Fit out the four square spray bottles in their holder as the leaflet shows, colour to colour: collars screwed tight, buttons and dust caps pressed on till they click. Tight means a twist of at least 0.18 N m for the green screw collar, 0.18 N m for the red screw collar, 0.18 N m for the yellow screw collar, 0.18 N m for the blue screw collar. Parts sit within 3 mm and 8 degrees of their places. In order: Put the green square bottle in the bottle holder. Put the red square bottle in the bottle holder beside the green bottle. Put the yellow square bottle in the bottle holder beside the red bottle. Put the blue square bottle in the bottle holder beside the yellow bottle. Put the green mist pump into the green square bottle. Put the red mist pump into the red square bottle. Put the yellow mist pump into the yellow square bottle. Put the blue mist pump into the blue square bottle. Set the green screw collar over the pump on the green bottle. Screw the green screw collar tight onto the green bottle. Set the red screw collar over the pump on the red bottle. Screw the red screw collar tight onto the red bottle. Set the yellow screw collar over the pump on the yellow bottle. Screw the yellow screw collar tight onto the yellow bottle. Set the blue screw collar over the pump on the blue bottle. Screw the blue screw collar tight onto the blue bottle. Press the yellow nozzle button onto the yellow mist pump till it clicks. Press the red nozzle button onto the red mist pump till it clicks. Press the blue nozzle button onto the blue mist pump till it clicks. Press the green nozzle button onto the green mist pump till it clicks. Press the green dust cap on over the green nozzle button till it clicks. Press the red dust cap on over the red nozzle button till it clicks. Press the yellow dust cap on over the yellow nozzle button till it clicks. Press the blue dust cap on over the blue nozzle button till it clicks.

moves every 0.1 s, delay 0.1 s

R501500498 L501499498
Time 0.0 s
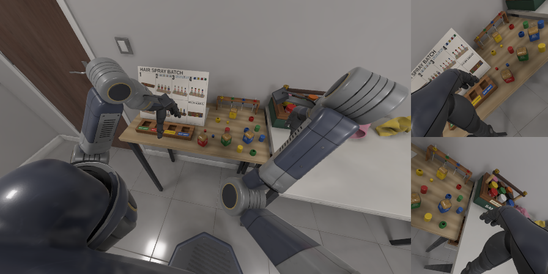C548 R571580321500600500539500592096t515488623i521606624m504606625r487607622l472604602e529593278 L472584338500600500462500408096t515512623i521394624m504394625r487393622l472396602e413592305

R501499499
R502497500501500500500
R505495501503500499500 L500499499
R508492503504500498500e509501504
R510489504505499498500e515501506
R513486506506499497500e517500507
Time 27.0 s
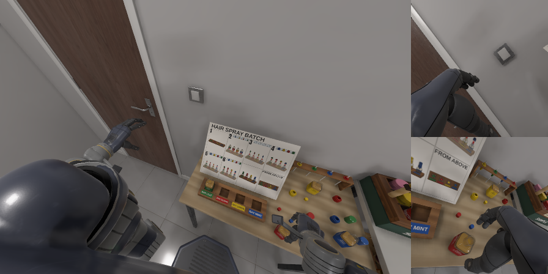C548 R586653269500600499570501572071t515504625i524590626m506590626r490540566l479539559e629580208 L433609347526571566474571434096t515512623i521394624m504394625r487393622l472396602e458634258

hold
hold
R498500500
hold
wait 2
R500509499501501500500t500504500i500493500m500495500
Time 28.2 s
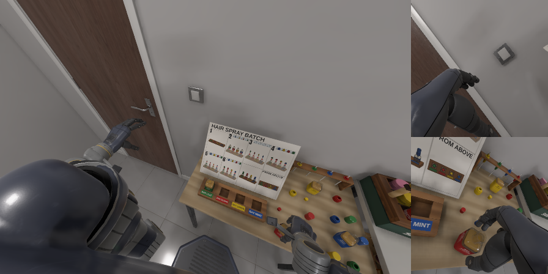C548 R586665269500600500572500569058t515509625i524582626m506583626r490540566l479539559e626587206 L433609347526571566474571434096t515512623i521394624m504394625r487393622l472396602e457634258

R501507500501501499500t500505500i500498500m500497499e471528464
R500503500t500501500i500500499m500500499e488511488
hold
Ri500501500
hold
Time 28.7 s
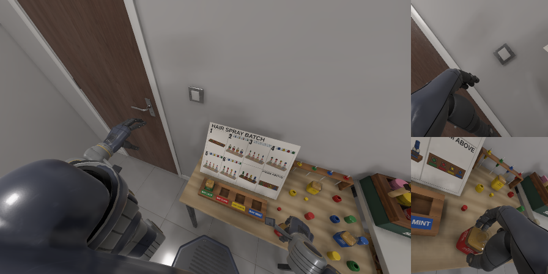C548 R586668270501600500573499569053t515513625i524581625m506581625r490540566l479539559e616599192 L433609347526571566474571434096t515512623i521394624m504394625r487393622l472396602e458634258

hold
R500499499
hold
R499501500t500508500i500492500m500492501
R498503502t500512500i500488500m500489501
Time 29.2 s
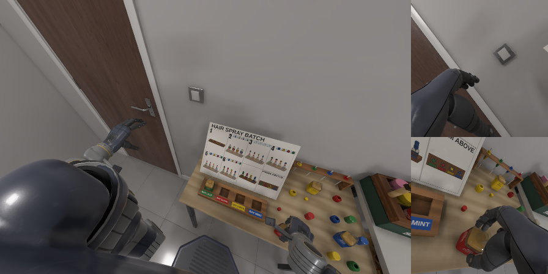C548 R587668270501600500573499569053t515513625i524581626m506581625r490540566l479539559e616599192 L433609347526571566474571434096t515512623i521394624m504394625r487393622l472396602e458634258

R497503502t500512500i500488500m500488500e501502506
Rt501502499i500500499m500500499e504498507
R498501499t502510498i499497499m500498498r500500498l500500498
Rt503518496i499493498m500494497r500500497
Rt502519495i499491498m500492497r500500497l501500497
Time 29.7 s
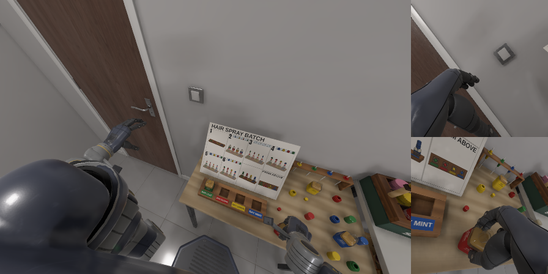C548 R586669271501600500573499569038t515520624i523574625m506574625r490540565l478539558e617599194 L433609347526571566474571434096t515512623i521394624m504394625r487393622l472396602e458634258

Rt502521495i499488498m500489497r500500497
Rr500500497l501501498
R499496500r500500497l501501498
R498488501r500500497l500500498
R492481505500499501500l500500498
R483478510500497501500r500501497l500500498
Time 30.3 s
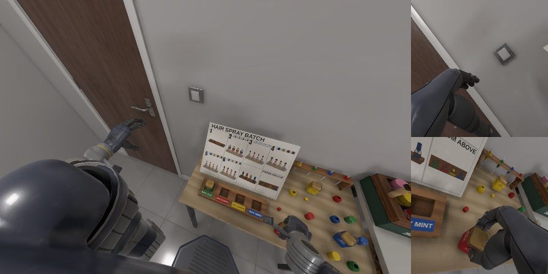C548 R585667271501600500573499568037t515521624i524573625m506573625r490540560l479540554e617600194 L433609347526571566474571434096t515512623i521394624m504394625r487393622l472396602e458634258

R475478517500495502500
R469481523499492503500
R465485526499491504500r499501499l500501499e490524534
R464487526500491504500
R463489527500491504500
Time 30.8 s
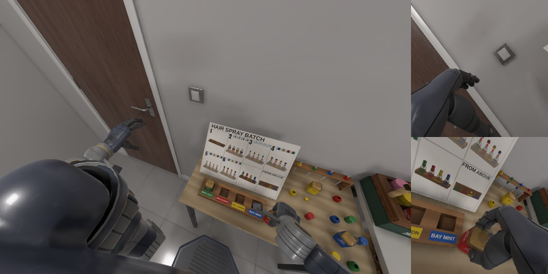C548 R571657281496600499565504576037t515521624i524573625m506573625r490541557l479540552e613609207 L433609347526571566474571434096t515512623i521394624m504394625r487393622l472396602e458634258

R462492528499491504500r500502499l500501499
R462495529500490504500
R461497530500490504500e474517533
R460500529500491504500e475513534
R460503528500491504500e478508533
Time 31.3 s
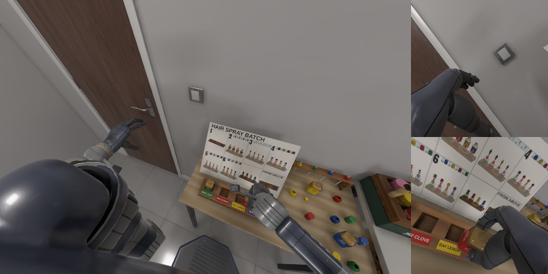C548 R550653297489599495549510586037t515521624i524573625m506573625r490543556l478542551e600621225 L433609347526571566474571434096t515512623i521394624m504394625r487393622l472396602e458634258

R463506526500492504500e482503531
R467509524501494504500e486500528
R475510519501496503500
R486510512
R495508506
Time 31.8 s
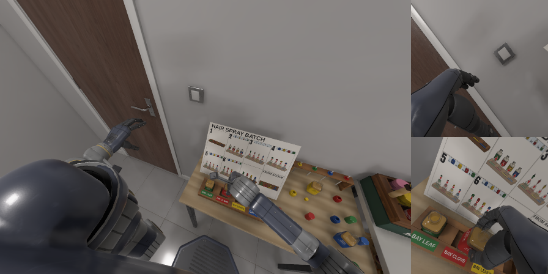C548 R531657310483598492537514592037t515521624i524573625m506573625r490543556l478542551e590623241 L433609347526571566474571434096t515512623i521394624m504394625r487393622l472396602e458634258

hold
hold
R501498499501500500500
hold
R501500499501499500500
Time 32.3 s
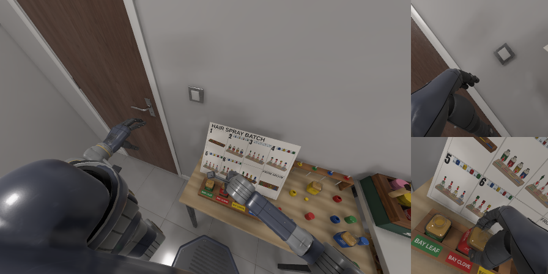C548 R529660312483598493536513592037t515521624i524573625m506573625r490543556l478542551e589623242 L433609347526571566474571434096t515512623i521394624m504394625r487393622l472396602e458634258

R503502498502499501500
R504502497503498501500
R504502497
R502503498
R501503499501500499500
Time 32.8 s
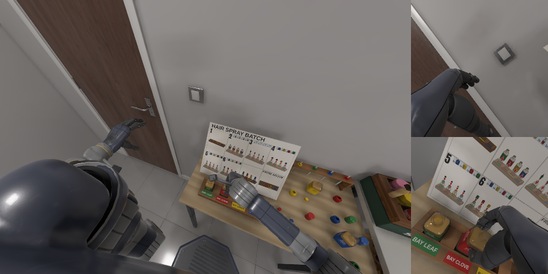C548 R530661311482598495534511593037t515521624i524573625m506573625r490543556l478542551e590624239 L433609347526571566474571434096t515512623i521394624m504394625r487393622l472396602e458634258

R498503498503500496500
R496502498503500494500
R497503498503500494500
R498503498503500495500
R498503497502500495500
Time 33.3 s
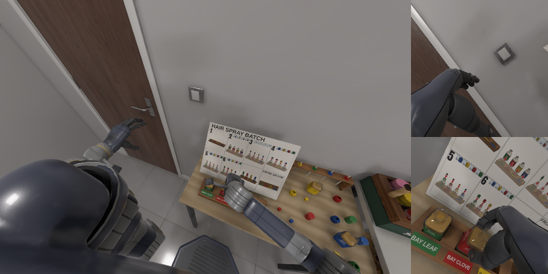C548 R530663311489599499534505594037t515521624i524573625m506573625r490543556l478542551e589624239 L433609347526571566474571434096t515512623i521394624m504394625r487393622l472396602e458634258

R498504498502500495500m500491498
R498505499502500496500
R497505499502500496500
R498504499502500497500
hold
